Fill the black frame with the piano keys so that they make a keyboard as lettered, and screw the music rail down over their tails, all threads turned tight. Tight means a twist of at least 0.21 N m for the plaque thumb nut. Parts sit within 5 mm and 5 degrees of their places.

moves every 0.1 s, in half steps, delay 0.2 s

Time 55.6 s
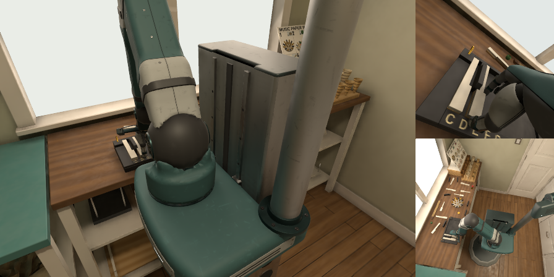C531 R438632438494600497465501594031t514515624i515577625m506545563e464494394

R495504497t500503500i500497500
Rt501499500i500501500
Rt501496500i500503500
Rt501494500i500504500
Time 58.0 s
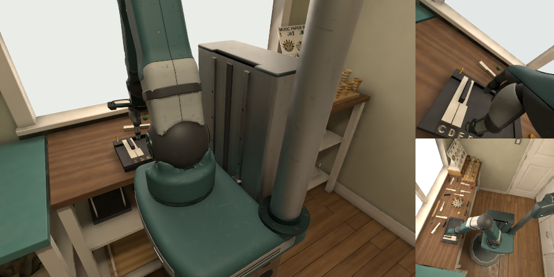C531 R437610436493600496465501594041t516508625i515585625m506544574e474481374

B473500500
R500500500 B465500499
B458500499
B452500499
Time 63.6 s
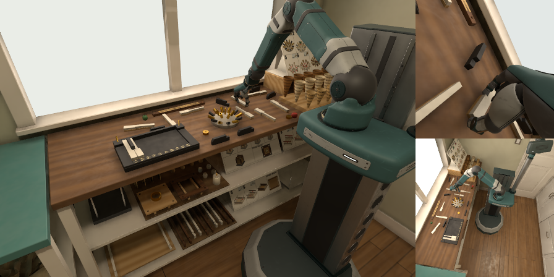C531 R546638562522596517433502575033t515513624i515579625m506544574e576516483

R501496498t501510499i501490499m500500497
R501480498t501512499i501489499
R501458498t500513498i501487498m500500497
R506432490m500500497
R512418477500500500500m500500497
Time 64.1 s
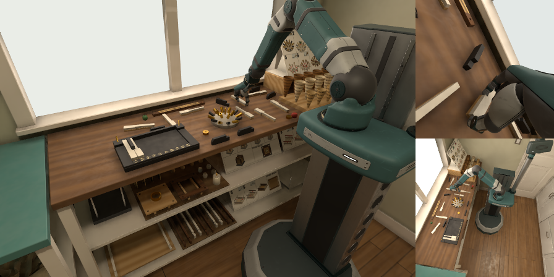C531 R546633562522596517433502575031t515515624i515577625m506544571e577513481

R523424453m500500497
R534440431500502500500
R541460420t501512499m500500497
R543474413500502500500
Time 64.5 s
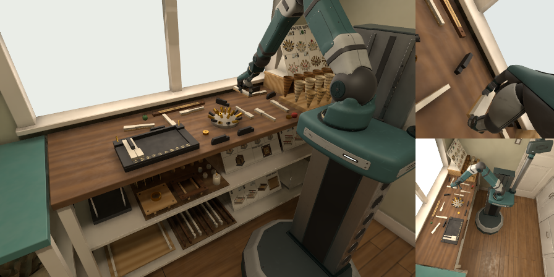C531 R551618552522596518434501575031t515515624i515577625m506544568e582499470

R545486410
R546492408500504500500m500501497
R545498410
R543500416498504499500
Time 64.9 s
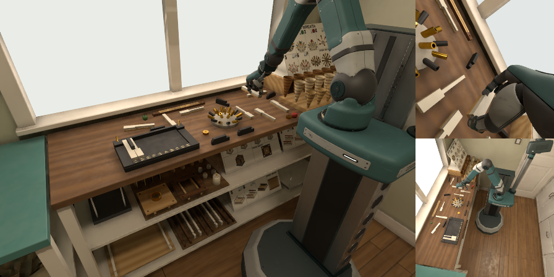C531 R560614532521596518435500576031t515515624i515577625m506544565e587488458

R536502431
R526502448498502499500
R515500472
R505500492
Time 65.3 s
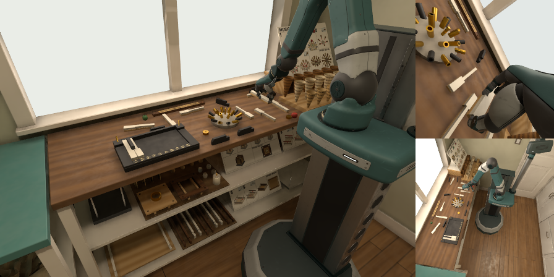C531 R568614517522596518436500577031t515515624i515577625m506545563e590484450

hold
hold
hold
hold
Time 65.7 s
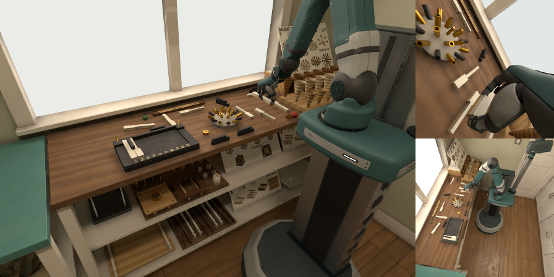C531 R568614516522596517437501577031t515515624i515577625m506545563e591483449

B501500500
B506500500
B514500500
B522500500
B530500500
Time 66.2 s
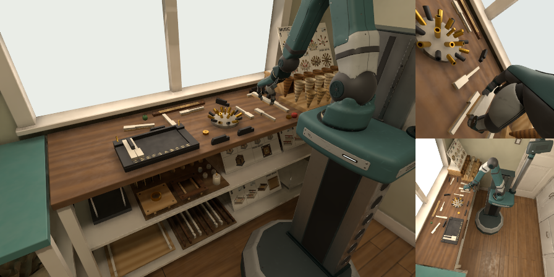C531 R566614515522596517437501577031t515515624i515577625m506545563e588483448

B536500501
B542500501
B548500501
B554500501
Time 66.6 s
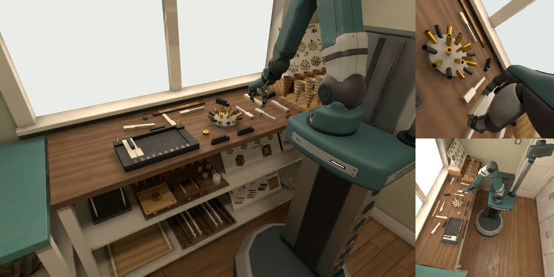C531 R553614507522596517437501577031t515515624i515577625m506545563e575483440

B559500501
B563500501
B566500501
B568500502
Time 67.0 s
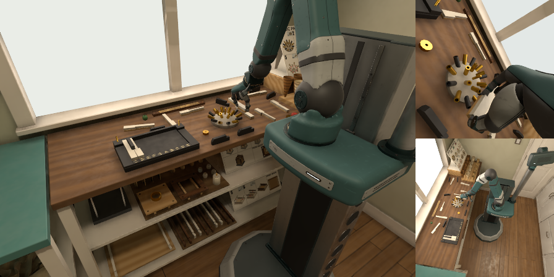C531 R531614494522596517436501577031t515515624i515577625m506545563e553483427

B570500502
B572500501
B572500501
B571500501
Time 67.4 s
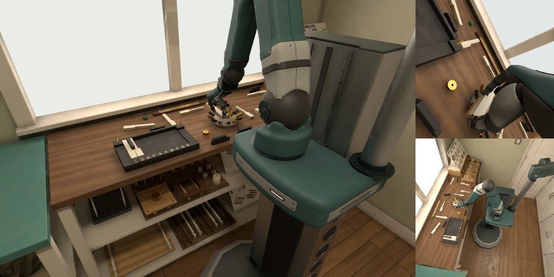C531 R504614477522596517436501577031t515515624i515577625m506545563e527483411

B569500501
B566500501
B563500502
B560500502
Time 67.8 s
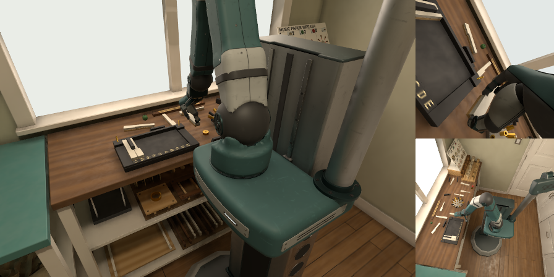C531 R478614462522596517436501577031t515515624i515577625m506545563e501483395

Rt502513498 B555500501
B550500501
B544500501
B538500501
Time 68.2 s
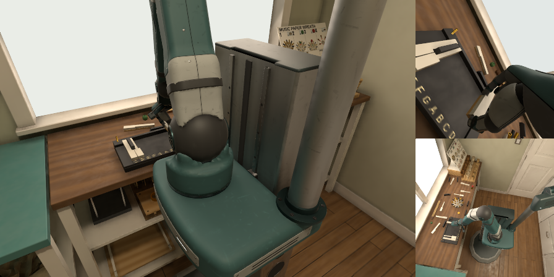C531 R457614449522596517436501576031t516515624i515577625m506545563e480483382

B531500500
B524500500
B517500500
B510500500
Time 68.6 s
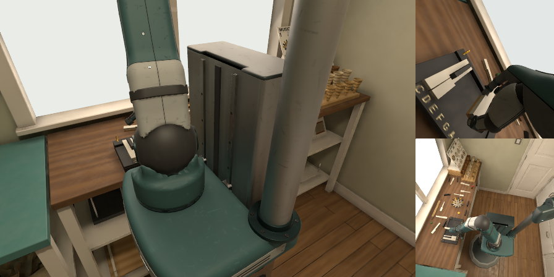C531 R445614441522596518435501576031t516515624i515577625m506545563e468483375

hold
hold
hold
hold
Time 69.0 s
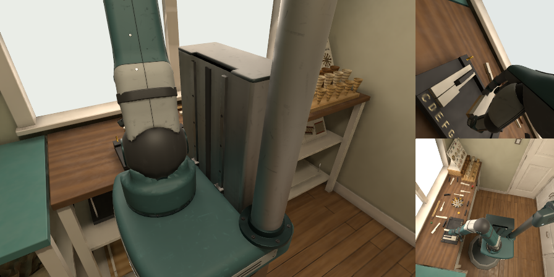C531 R443614440522596517435501576031t516515624i515577625m506545563e466483374

hold
hold
R500520500
R500538500
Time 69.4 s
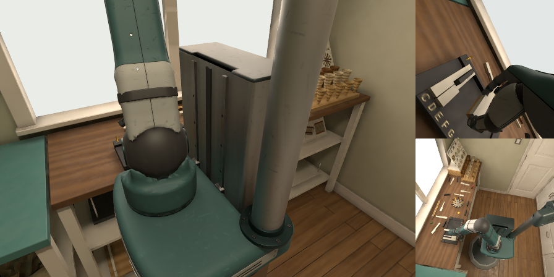C531 R443614440522596517435501576031t516515624i515577625m506545563e466483374

R499542502
R500538500
R500522500t500512499
R500506500
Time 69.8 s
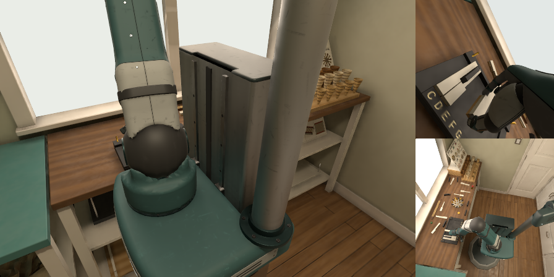C531 R443622440522596517435501576031t516515624i515577625m506545563e463488382

hold
hold
R498522499500498500500
R497542498
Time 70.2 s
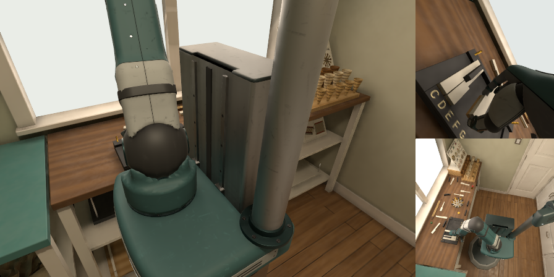C531 R443623440522596517435501576031t516515624i515577625m506545563e463489383

R496534502
R497516505500500500500
R499512502
R500516500
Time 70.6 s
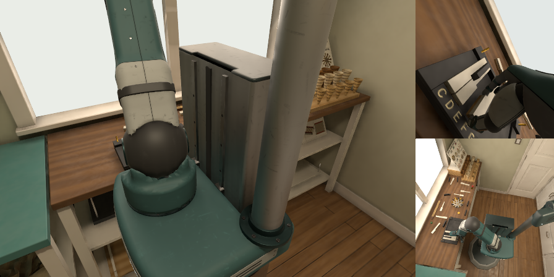C531 R442630440522596517435501576031t516515624i515577625m506545563e460493389

R500514500
Rt500510499i501490499
R501504498t500503500i500497500
Rt500499500i500501500
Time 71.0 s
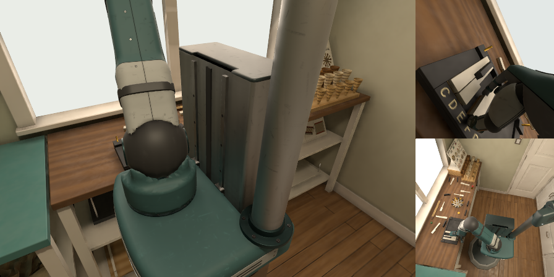C531 R442632440522596517435501576031t515515624i515577625m506545563e460495391

Rt500496500i500503500
Rt500494500i500505500
Rt500493500i500506500m500499505
Rt501493500m500498507
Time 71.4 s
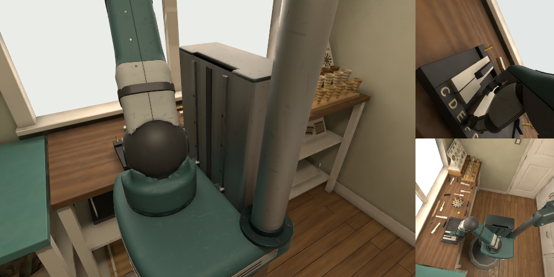C531 R442632440522596517435501576035t515513624i515581626m506545563e460495391

R499504497t501494500i500502500m500498508
R499500497t501495500m500500506
R499484497m500501504
R498464499t501506501i500495500m500501503
